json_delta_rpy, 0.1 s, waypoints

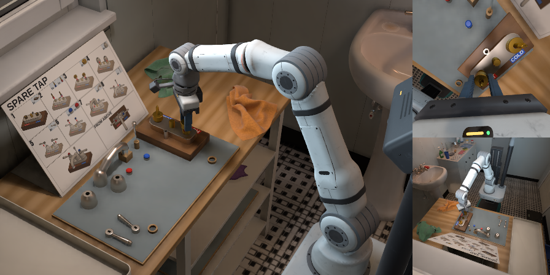R 602 -93 102, 0 0 -100, 76 -64 0, 31. Base. Camera -123 968 1215, 39 -63 -67, -84 -54 1

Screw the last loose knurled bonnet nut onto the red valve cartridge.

{"arm": {"position": {"x": 0.4, "y": -0.9, "z": -2.9}, "rotation": {"roll": 0.5, "pitch": 0.2, "yaw": 0.5}, "grip": 0.18}, "base": {"forward": -0.1, "left": 0.0, "turn_left": 0.0}}
